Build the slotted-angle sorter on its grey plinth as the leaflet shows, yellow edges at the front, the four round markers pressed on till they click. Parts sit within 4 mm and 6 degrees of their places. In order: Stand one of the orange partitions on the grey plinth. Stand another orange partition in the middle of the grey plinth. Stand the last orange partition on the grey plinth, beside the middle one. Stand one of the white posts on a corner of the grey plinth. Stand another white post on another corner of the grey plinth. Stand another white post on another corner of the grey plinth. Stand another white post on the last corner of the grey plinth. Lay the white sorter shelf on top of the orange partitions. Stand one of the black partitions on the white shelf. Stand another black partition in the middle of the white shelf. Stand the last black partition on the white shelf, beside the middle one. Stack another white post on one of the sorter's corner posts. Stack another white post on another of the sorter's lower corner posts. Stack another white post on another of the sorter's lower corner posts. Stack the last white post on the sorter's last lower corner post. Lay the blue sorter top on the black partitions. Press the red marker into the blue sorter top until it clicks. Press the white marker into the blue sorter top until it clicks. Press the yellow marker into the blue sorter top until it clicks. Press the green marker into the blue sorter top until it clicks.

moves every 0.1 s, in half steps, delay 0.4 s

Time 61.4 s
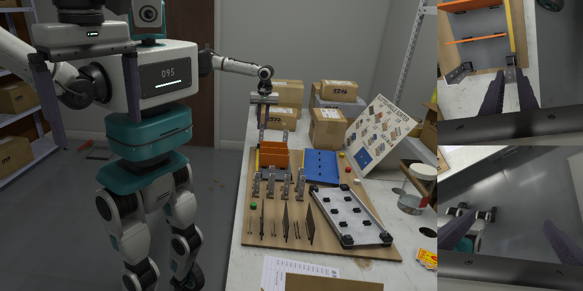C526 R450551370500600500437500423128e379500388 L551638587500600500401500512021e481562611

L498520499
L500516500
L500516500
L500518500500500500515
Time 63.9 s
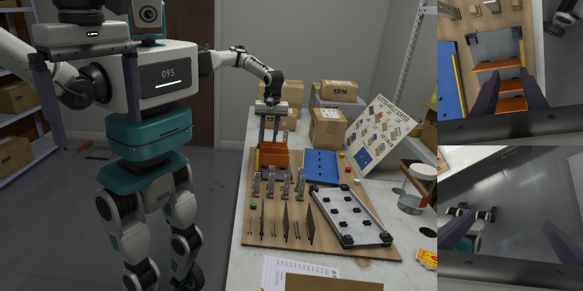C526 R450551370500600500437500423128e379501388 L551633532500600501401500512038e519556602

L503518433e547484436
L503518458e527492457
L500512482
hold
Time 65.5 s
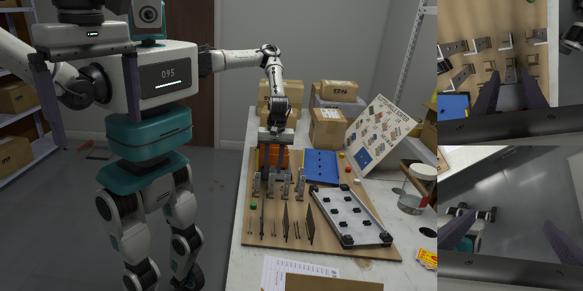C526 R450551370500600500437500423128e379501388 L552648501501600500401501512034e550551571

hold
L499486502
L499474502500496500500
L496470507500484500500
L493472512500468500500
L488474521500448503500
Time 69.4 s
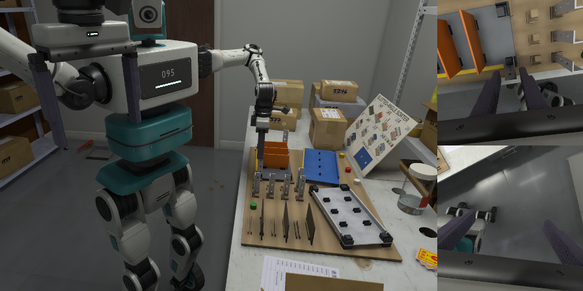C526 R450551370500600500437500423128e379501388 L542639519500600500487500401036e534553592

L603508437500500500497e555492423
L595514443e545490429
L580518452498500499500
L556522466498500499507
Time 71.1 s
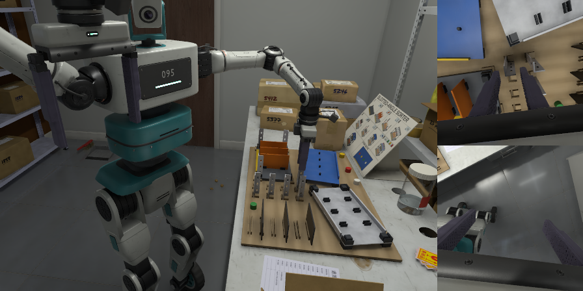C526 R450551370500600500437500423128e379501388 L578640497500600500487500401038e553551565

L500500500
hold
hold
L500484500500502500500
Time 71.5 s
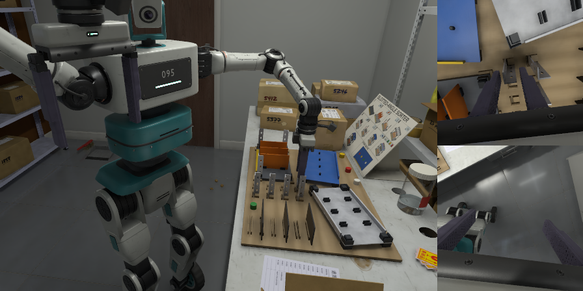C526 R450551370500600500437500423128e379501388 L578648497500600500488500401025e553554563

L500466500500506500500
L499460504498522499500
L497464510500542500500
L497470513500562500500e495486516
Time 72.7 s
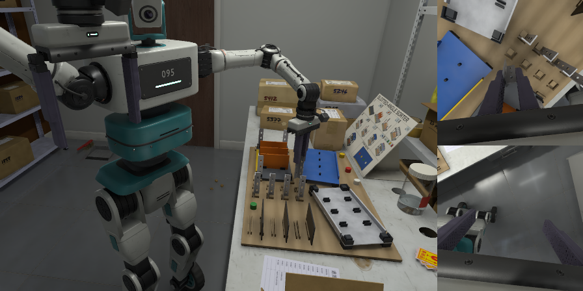C526 R450551370500600500437500423128e379501388 L577636502501600499417500445021e550550570

L495500516500586500500
L496500517500586500500
L495500519500586500500
L495500519501586498500
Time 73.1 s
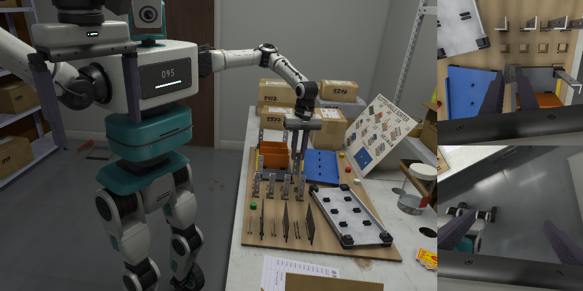C526 R450551370500600500437500423128e379501388 L576635506500600500400500506021e548550574

L496502517500586497500
L496502517500586500500
Re500500500 L495504516500586500500e490496512
L495504516500578500500e490494512
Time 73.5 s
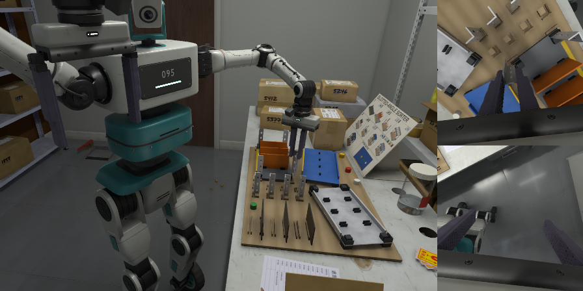C526 R450551370500600500437500423128e379501388 L575636510500600500424500565021e546551577

L497504513500568500500
L497508510500550500500
L498510506500530500500
L500506503500514500500
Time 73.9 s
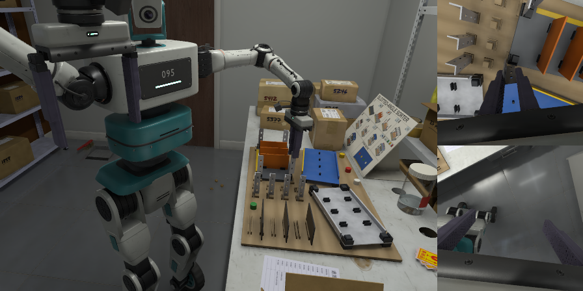C526 R450551370500600500437500423128e379501388 L574636514500600500479500598021e544551580

hold
hold
L500498500500500500500
hold
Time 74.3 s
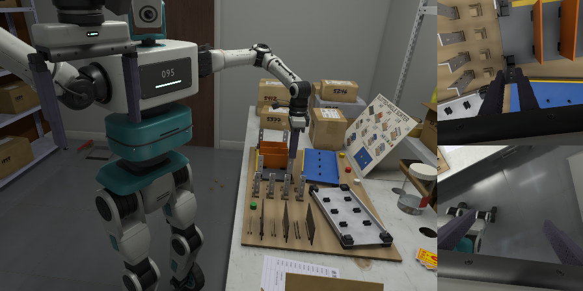C526 R450551370500600500437500423128e379501388 L573638516500600500511500599021e543551582

L500500500
L499510502500502500500
L499520502
L499520502
L500518500
L500516500
L500516500500500500515
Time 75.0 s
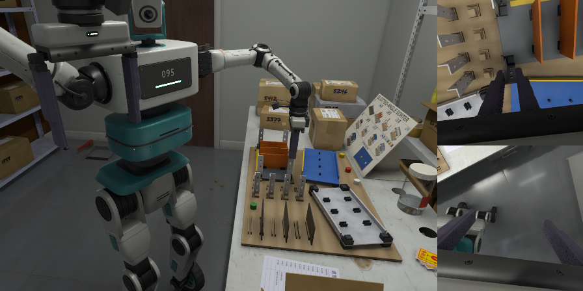C526 R450551370500600500437500423128e379501388 L573639516500600500512500599021e543551582

L500512500
hold
hold
hold
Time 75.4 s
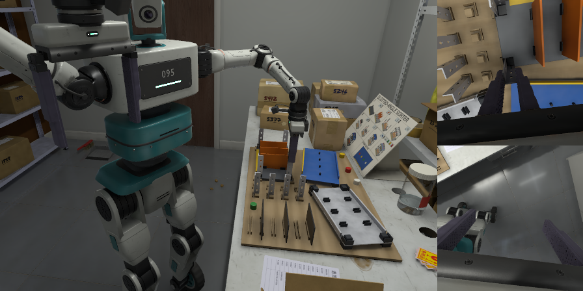C526 R450551370500600500437500423128e379501388 L573643516500600500513500599021e543552581

hold
hold
hold
L500478500
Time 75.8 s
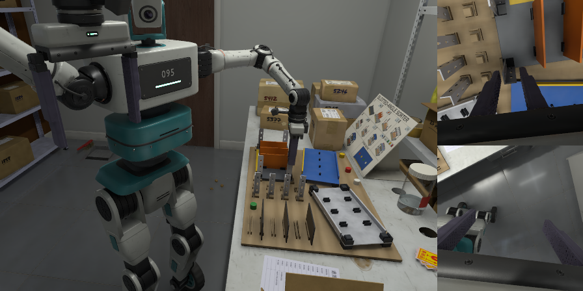C526 R450551370500600500437500423128e379501388 L573644516500600500513500599036e544552581

L500458497500500500479
L504452488500492500500
L508458478500478500500
L516468451500458500500
L524480429502438501500e542486433
L531492412502424501500e550484414
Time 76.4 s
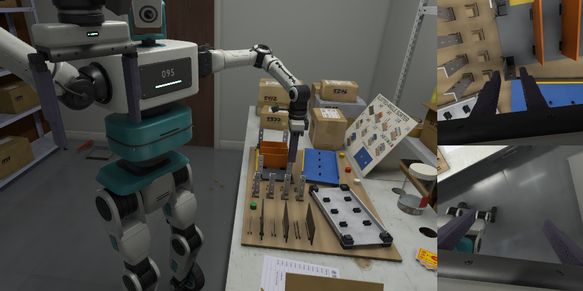C526 R450551370500600500437500423128e379501388 L573641516500600500513500599036e543552582

L533502406500416500500
L533510403498414499500
L533516403498414499500
L533522403498414499500
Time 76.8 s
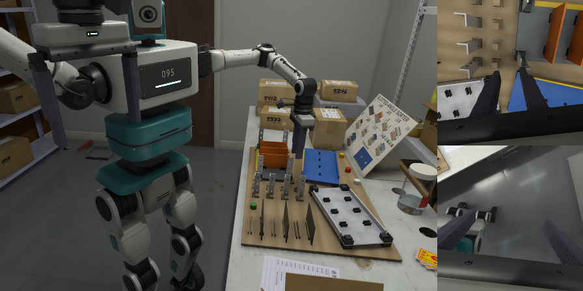C526 R450551370500600500437500423128e379501388 L575633508500600500489500599036e548550574

L533528403500414497500e518512399
L532536407500418497500e508514398
L531544414498424499500e501526400
L524554432498438499500e496534414
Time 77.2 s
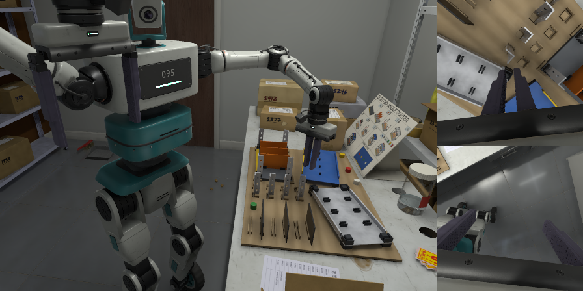C526 R450551370500600500437500423128e379501388 L583635485499600500427499569015e557549553

L519560448500454497500
L513554472500472497500
L506544487498488499500
L504524498
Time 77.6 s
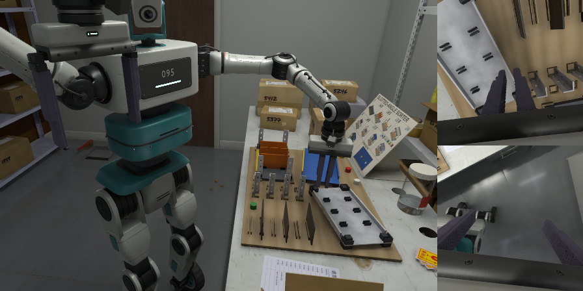C526 R450551370500600500437500423128e379501388 L590642465499600500401499514015e559554530

L502508501
hold
hold
L500516500
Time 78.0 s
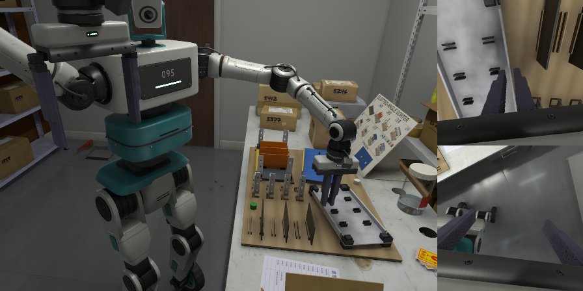C526 R450551370500600500437500423128e379501388 L592653457499600500400499490015e556561518

L500530500
L500534500501500498500
L500528500501500498485
L500518500
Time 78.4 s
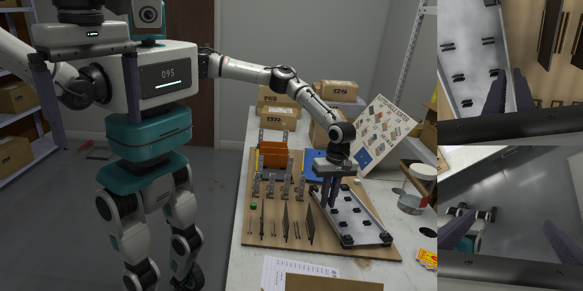C526 R450551370500600500437500423128e379501388 L592654457500600500400500490015e556562518

hold
L500500500
hold
hold
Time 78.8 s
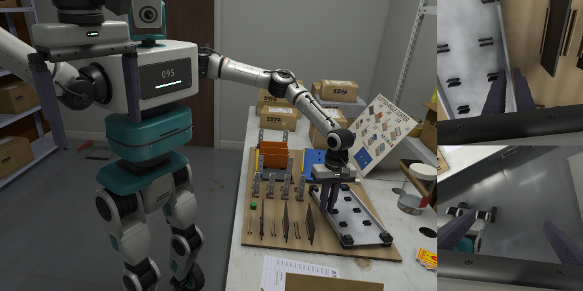C526 R450551370500600500437500423128e379501388 L592661457500600500400500490015e555565516

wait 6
L499476502
L496448505
L494414513498500499500e515442545
L484390529498502499500e518428561
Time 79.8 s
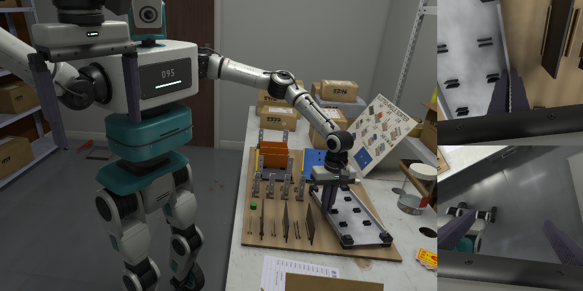C526 R450551370500600500437500423128e379501388 L592662457500600500400500490005e555566516

L473388553500504500500
L462400575502506501500
L451422594502506501500
L444442607500506500500
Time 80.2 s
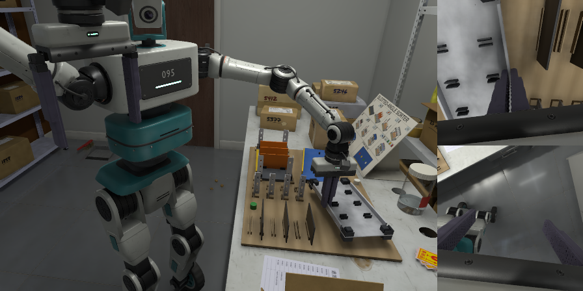C526 R450551370500600500437500423128e379501388 L591652459500600500400500491005e557559521

L440462614502506501500e470484625
L439476618502508501500e459494619
L438488620502508501500e448506618
L438496620502508501500
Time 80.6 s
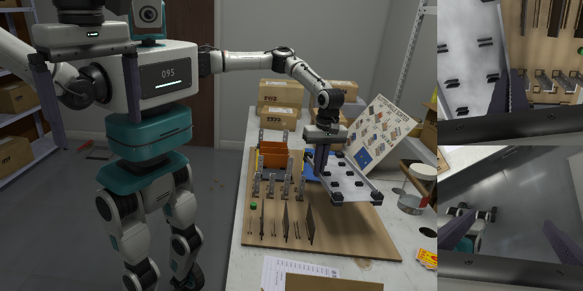C526 R450551370500600500437500423128e379501388 L584631474500600499400500494005e558547543

L438502617502508501500
L440504614503508500500
L443506611503508500500
L445506605502506501500
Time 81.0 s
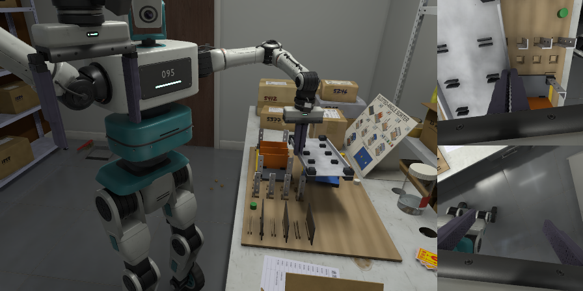C526 R450551370500600500437500423128e379501388 L571625499501600499400501500005e550546571

L447508599502506501500e391534571
L451508594501506498500
L455510587501506498500
L460510578503504500500
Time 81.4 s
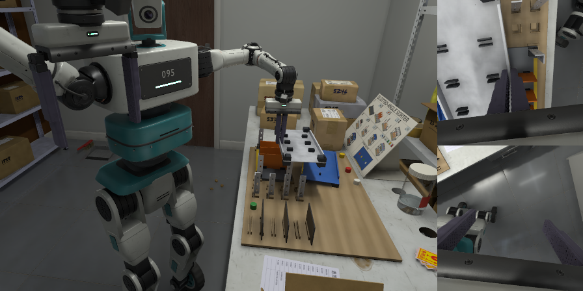C526 R450551370500600500437500423128e379501388 L559626523500600499400500506005e531552594

L470512558503502500500
L482514537500502500500
L490508518
L498502506501500498500e492506501
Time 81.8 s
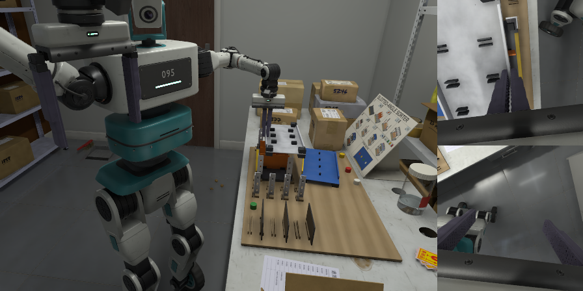C526 R450551370500600500437500423128e379501388 L548628544500600499401500511005e506559608

hold
hold
hold
hold
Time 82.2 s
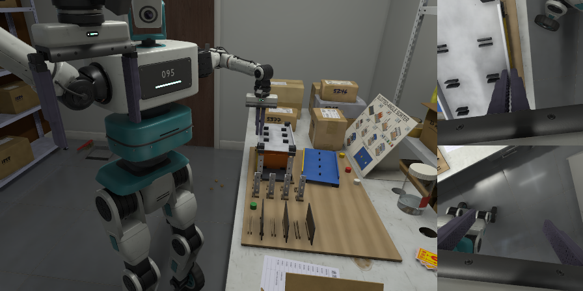C526 R450551370500600500437500423128e379501388 L543631553499600499401499512005e495559611

L500508500500500497500
L498518499499500494500
L498520499
L500516500
L500516500
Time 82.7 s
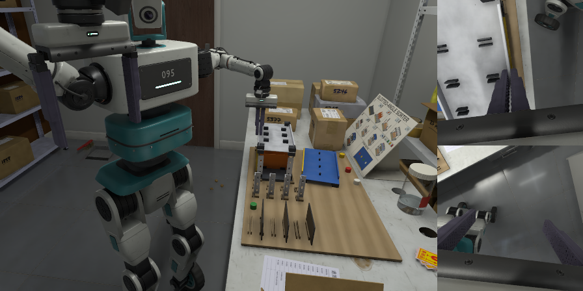C526 R450551370500600500437500423128e379501388 L543631553500600500401500512005e495560610

L500518500500500500514
L500512500500500500509
hold
hold
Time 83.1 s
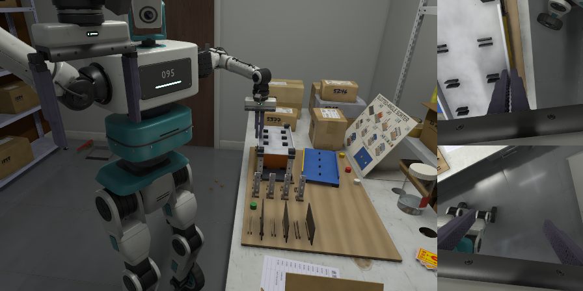C526 R450551370500600500437500423128e379501388 L543634553502600500401502512005e494559611

hold
hold
hold
hold
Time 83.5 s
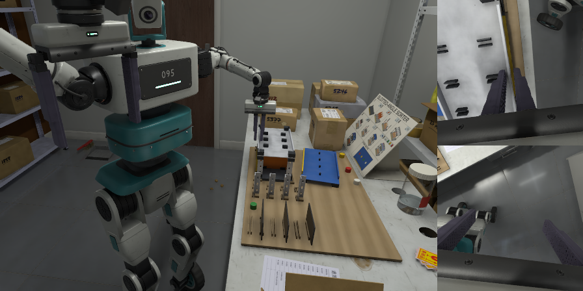C526 R450551370500600500437500423128e379501388 L543637553501600500401501512019e495559611

L501476498e498506499
L500450497500500500511e496506499
L500430487e507506498
L499424473e529504493
L496444451
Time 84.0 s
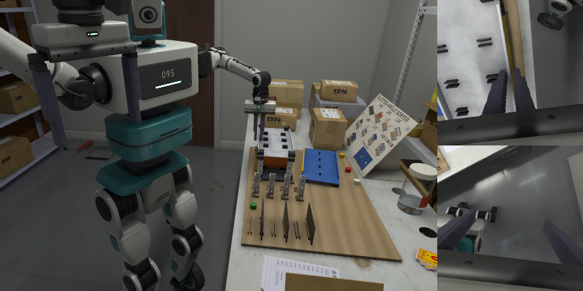C526 R450551370500600500437500423128e379501388 L543638553502600500401502512014e495559611

L495476427
L494504400
L495522380
L494530371
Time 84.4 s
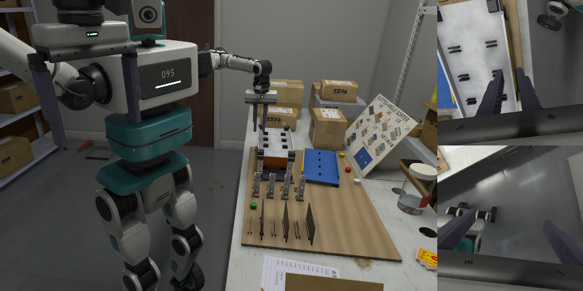C526 R450551370500600500437500423128e379501388 L543626551502600500401502512025e496560610

L492530367499500502500
L494528366
L494530366e608478358
L494530366e586482356
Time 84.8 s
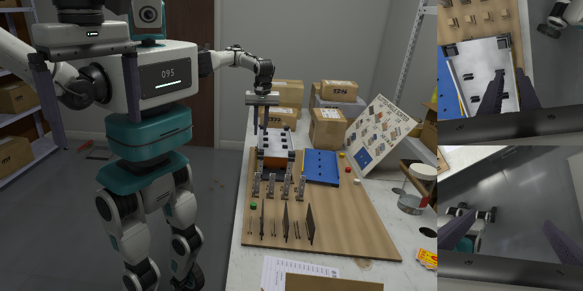C526 R450551370500600500437500423128e379501388 L542623530502600500401502512025e520555602

L495528367e565492351
L494530368e545500356
L494530368
L496530373497500500500
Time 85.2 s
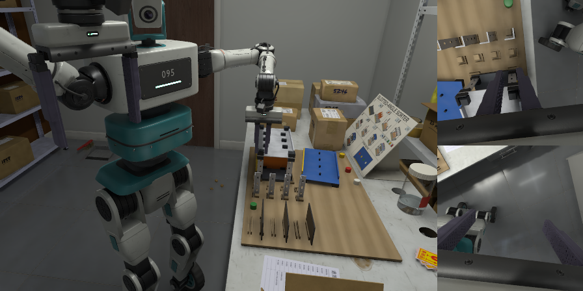C526 R450551370500600500437500423128e379501388 L540629505501600501401501512025e548549574

L495528380
L496530394
L499530406
L500530433497500500500
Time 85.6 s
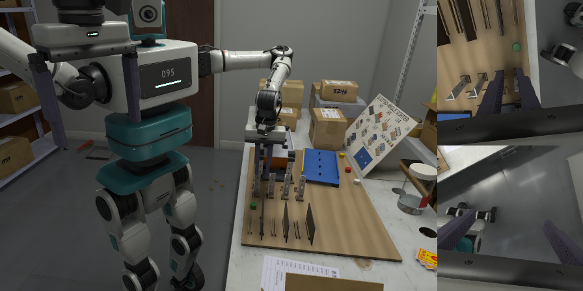C526 R450551370500600500437500423128e379501388 L538636473501600501401501512025e558549542

L500526459
L504514480
L504504493
hold
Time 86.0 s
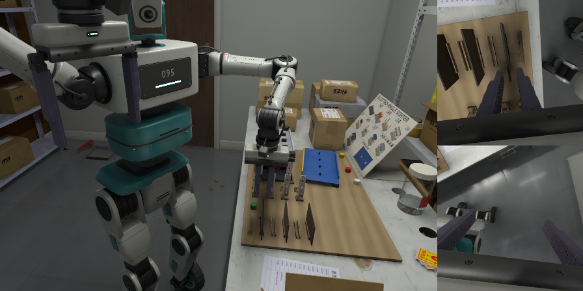C526 R450551370500600500437500423128e379501388 L537642452500600501401500512025e557554518

hold
hold
hold
L502518501e498502493
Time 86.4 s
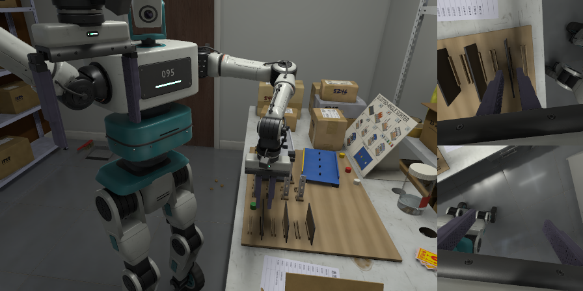C526 R450551370500600500437500423128e379501388 L536646444500600500401500512025e555556513

L502536501
L500542500
L500536500500500500475
L500522500
hold
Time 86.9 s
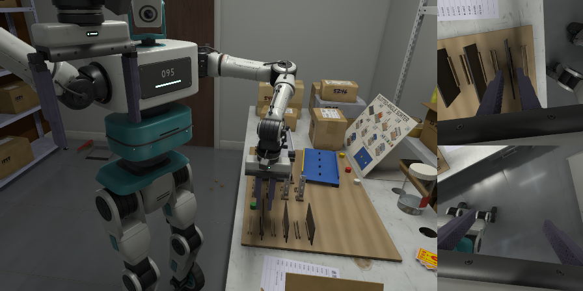C526 R450551370500600500437500423128e379500388 L537648444500600500401500512025e555557513

hold
hold
hold
L500480500
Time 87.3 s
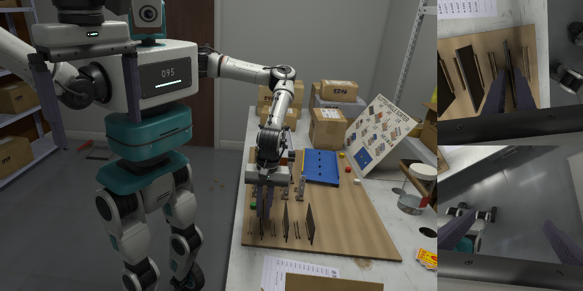C526 R450551370500600500437500423128e379500388 L537655444500600500401500512016e555560512

L500458503500498500500
L503430515500494500500
L506410531500490500500
L513404554500480500500e512444564
L516410578502472501500e512446587
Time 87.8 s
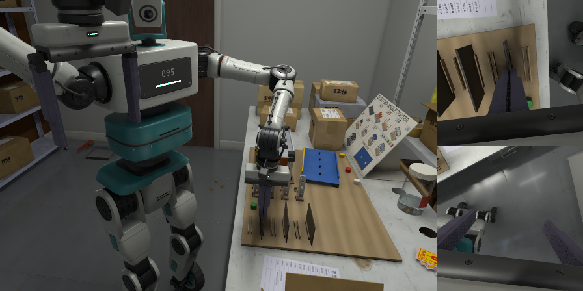C526 R450551370500600500437500423128e379500388 L537653444500600500401500512003e555560512

L518426598502464501500e505460605
L521442610502460501500e496472616
L522458619503458503500
L524468623503456503500
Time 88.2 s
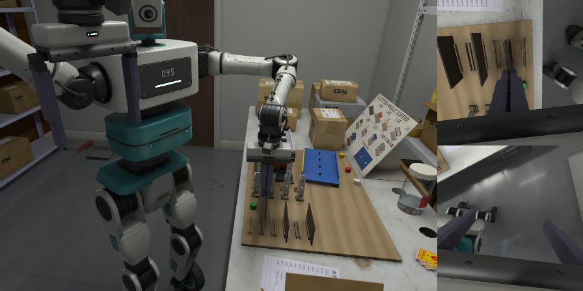C526 R450551370500600500437500423128e379500388 L538635451501600499400501504003e558550522

L525478624502454501500
L527484625502454501500
L526490627503454500500
L524492625503454500500
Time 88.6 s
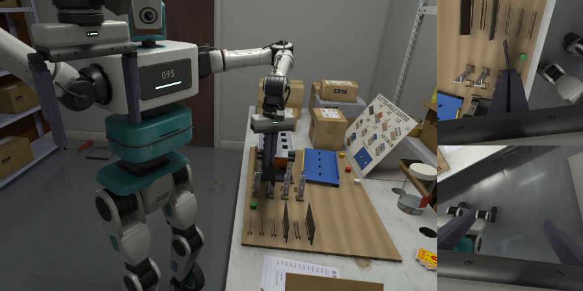C526 R450551370500600500437500423128e379501388 L543622473501600499403500475003e557544547

L524496623502456501500
L525498621502456501500
L525498618503458500500
L524498613503458500500
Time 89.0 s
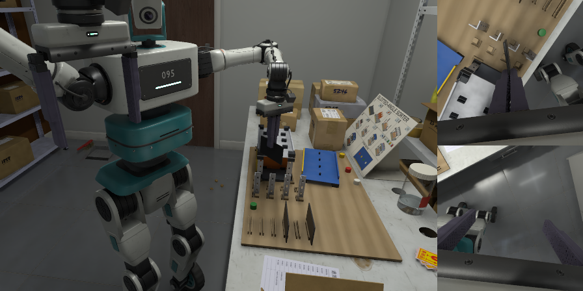C526 R450551370500600500437500423128e379501388 L549618500501600499417500444003e547547576

L522500609502460501500
L522500606502462501500e428524534
L521502600503464500500e437524526
L519502593503466500500e445520520
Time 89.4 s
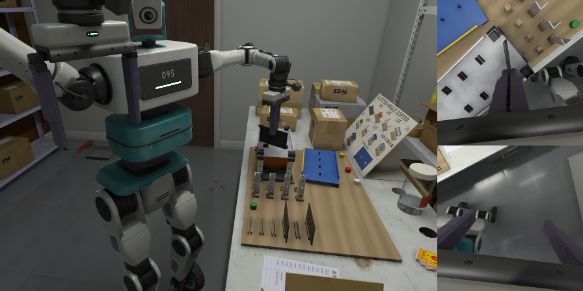C526 R450551370500600500437500423128e379501388 L554617526501600499439499421003e527553597

L517504586502468501500
L516506578501472498500
L512510561501480498500
L510510539501486498500
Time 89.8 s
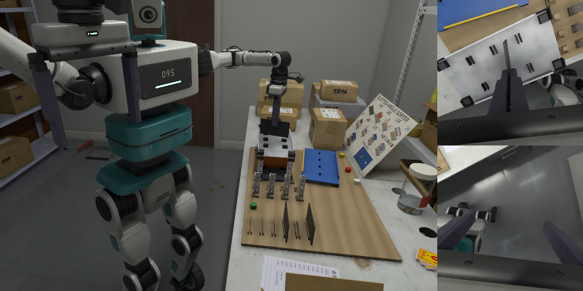C526 R450551370500600500437500423128e379501388 L559617548500600499465499406003e511558606

L506508518
L501502506502498501500
L499500502
hold
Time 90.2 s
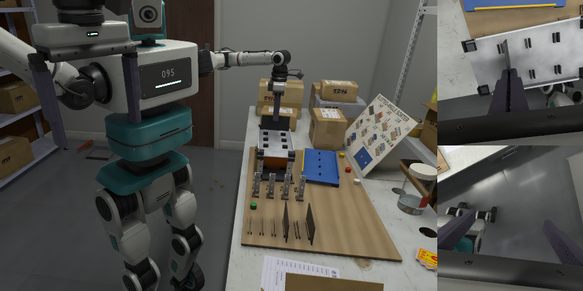C526 R450551370500600500437500423128e379501388 L563618565500600499484499401003e502561609

hold
hold
L501500498
hold
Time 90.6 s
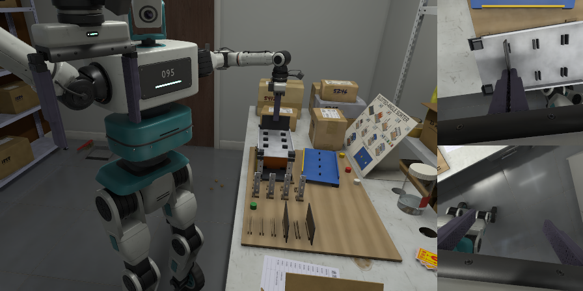C526 R450551370500600500437500423128e379501388 L563619568500600500488500401003e501560609

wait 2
L500510500
L498520499
L499522502e494510501
L500518500e493508502
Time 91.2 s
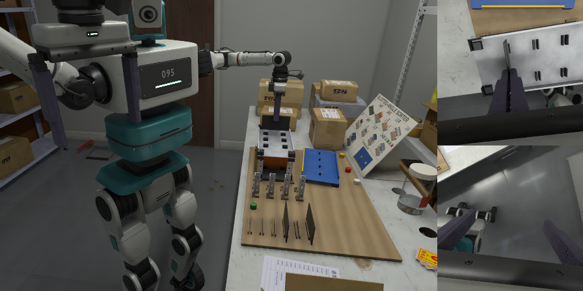C526 R450551370500600500437500423128e379501388 L563619567500600500488500401003e501560609

L500516500
L500518500500498500517
hold
L500504500
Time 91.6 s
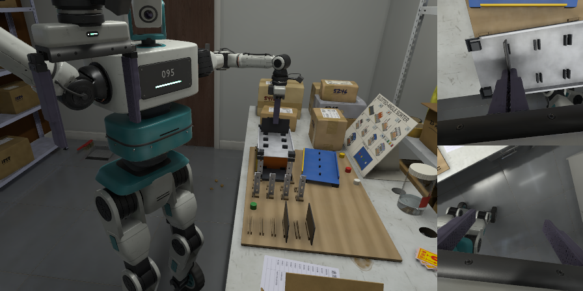C526 R450551370500600500437500423128e379501388 L563623567500600500488500401003e501561609

hold
hold
hold
hold
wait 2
